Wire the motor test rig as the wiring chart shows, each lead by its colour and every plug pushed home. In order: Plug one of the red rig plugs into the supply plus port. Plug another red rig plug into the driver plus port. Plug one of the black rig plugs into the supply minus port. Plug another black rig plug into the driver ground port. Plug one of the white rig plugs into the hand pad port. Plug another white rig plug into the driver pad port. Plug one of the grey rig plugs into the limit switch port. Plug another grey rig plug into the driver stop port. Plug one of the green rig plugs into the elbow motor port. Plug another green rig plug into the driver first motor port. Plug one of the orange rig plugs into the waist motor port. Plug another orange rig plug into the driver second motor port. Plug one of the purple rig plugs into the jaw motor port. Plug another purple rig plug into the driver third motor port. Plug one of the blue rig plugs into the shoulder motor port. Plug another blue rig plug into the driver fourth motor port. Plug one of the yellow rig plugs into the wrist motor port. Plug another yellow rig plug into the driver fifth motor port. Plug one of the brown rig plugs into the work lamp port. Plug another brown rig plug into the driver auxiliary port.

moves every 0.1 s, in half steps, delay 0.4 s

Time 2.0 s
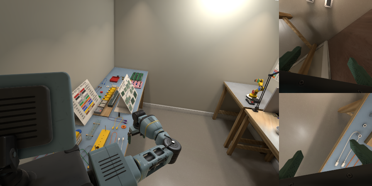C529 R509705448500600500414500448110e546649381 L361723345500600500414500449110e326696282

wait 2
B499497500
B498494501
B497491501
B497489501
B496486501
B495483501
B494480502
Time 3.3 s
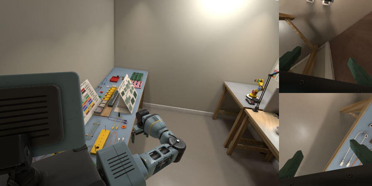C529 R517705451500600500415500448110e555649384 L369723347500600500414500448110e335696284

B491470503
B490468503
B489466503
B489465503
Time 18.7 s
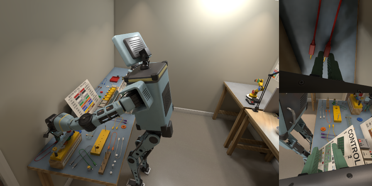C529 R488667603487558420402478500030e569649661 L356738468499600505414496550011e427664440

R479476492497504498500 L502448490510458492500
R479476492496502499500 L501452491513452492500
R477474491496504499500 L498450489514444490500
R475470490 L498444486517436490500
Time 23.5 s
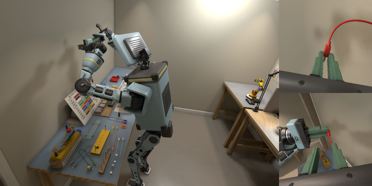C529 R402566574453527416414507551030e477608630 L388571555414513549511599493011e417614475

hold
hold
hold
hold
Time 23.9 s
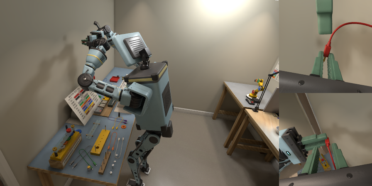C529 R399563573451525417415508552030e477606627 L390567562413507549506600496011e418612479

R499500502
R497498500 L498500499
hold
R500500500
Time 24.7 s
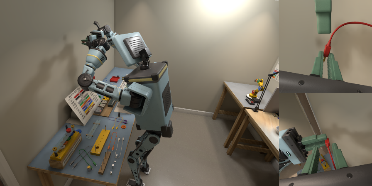C529 R398563573451525417415508552030e476606627 L390567562413508549506600496011e418612478

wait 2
R496502492
R489506485502500501500
R481512475502498504500
R477514467502498504500
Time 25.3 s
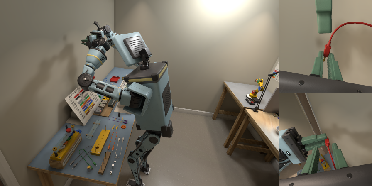C529 R398563574451525417415508553030e476606627 L390567562413508549506600496011e418612478

R477514467
R482510473500500503500
R487506484
R493504493500500500470
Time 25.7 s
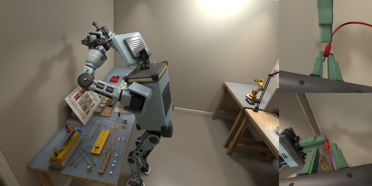C529 R395565569451525417415506552030e474606624 L390567562413508549506600496011e418612478

R498502496
hold
hold
L500500503500500500521
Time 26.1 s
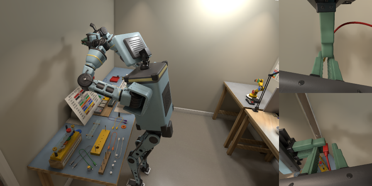C529 R392566565451525416414505552023e473607621 L390567561413508549506600496011e418612478

hold
hold
hold
L501500498
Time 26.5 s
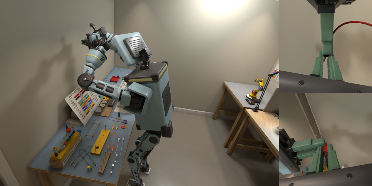C529 R392567565451525417415505552011e473607621 L390567561413508549506600496012e418612478

L510498492
L522498486
L537502479498504503500
L542508476494508505500
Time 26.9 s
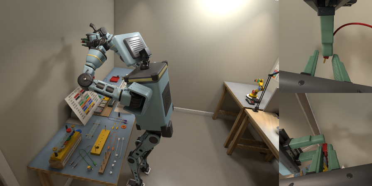C529 R392567564451525417415505552011e472607621 L390567562413508549506600496032e418612479

L538520478486516510500
L527532482478524514500e490524444
L514546490470534518500e491534433
L503554495467540523500e495542428
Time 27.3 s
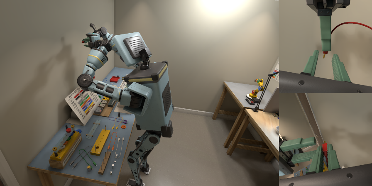C529 R392567564451525417415505552011e473607621 L397567558415507552504600493032e418613476

L498558499466542525500e499544426
L501560498466542525500
L502560497464542523500
L501560496464542523500
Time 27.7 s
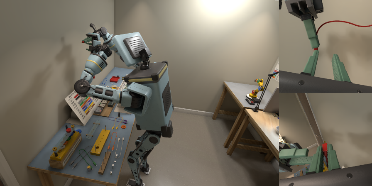C529 R392567564451525417415505552011e472607621 L401576555428508569487596474032e416620462

L501560496464542523500
L502562494464540526500
L500564493464540526500
L501564496464542523500
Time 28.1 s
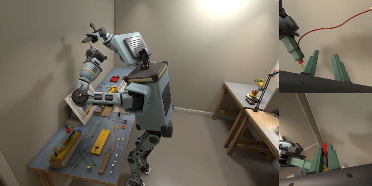C529 R392567564451525417415505552011e473607621 L401589554449517585460582459032e417627448

L502562501464542523500
L503564510463542525500
R499500502 L504566522464542526500
L505564535464542526500
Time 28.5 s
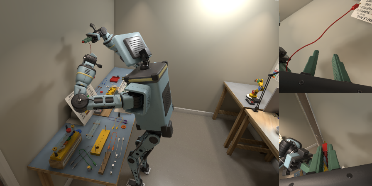C529 R392567564451525417415505552011e472607621 L401603553472533590433561457032e419630441

L506566541463542525500
L504562542463540525500
L503564541464540526500
L503562541464540526500
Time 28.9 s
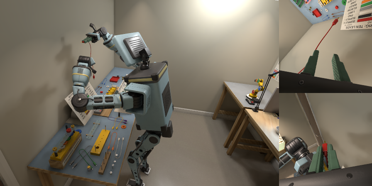C529 R392567564451525417415505552011e472607621 L402617557491553584412536468032e417630448

L501558537467538523500
L501550533471532521500e502478560
L501538523478524517500
L500522514488516511500
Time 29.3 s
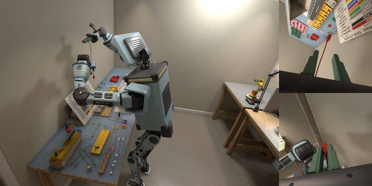C529 R392567564451525417415505552011e472607621 L403630566503573568401513491032e415628463

L498510506494508505500
L499504502
hold
hold
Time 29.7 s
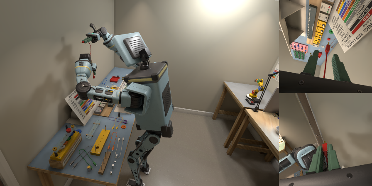C529 R392567564451525417415505552011e472607621 L403639572506584554400501510032e416624474

L499508509500504500500
L496518519500512503500
L494532530502518504500
L493538534502520504500
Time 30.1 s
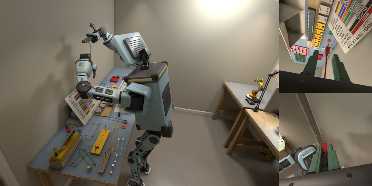C529 R392567564451525417415505552011e472607621 L403639572506585553401500511032e416624474

L495536531500514503500
L499528526500508503500
L501520516
L503512510
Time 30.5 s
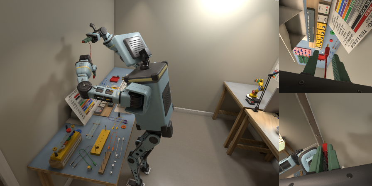C529 R392567564451525417415505552011e472607621 L402645578510584553403498522032e417628480

L502504504500500500500
hold
hold
L500500500500500500468
